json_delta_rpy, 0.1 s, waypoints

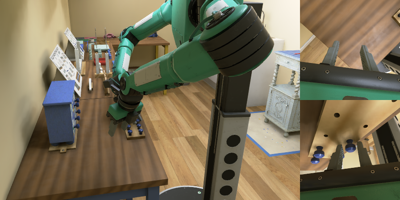R 316 -61 35, -43 38 -82, -67 -74 0, 30. L 390 297 185, 29 -31 -90, -74 -68 0, 46. Base. Camera 343 1092 625, -7 -92 -39, -100 7 1

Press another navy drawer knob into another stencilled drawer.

{"right": {"position": {"x": -0.2, "y": -0.9, "z": 0.7}, "rotation": {"roll": 0.1, "pitch": -0.1, "yaw": 0.0}, "grip": 0.09}, "left": {"position": {"x": 0.0, "y": 0.1, "z": -0.1}, "rotation": {"roll": 0.0, "pitch": 0.1, "yaw": 0.7}}, "base": {"forward": 0.1, "left": -0.1, "turn_left": 0.0}}
